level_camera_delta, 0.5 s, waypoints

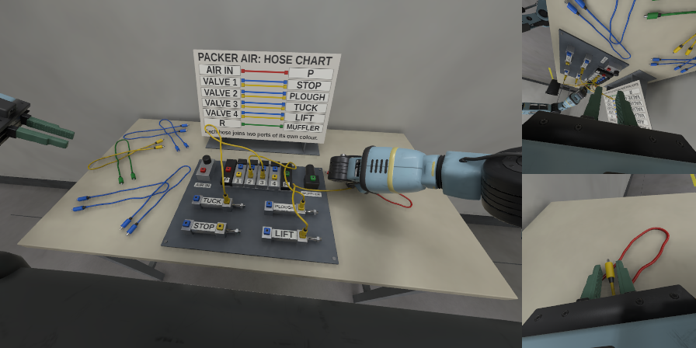R 400 505 393, 78 57 24, 30 0 -95, 26. L -479 269 340, 72 67 18, -25 0 97, 25. Base. Head 5 50. Camera 522, 0 76 64, 100 0 0

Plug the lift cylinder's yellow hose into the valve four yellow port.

R500500500500500500474 L499501500 B500500500
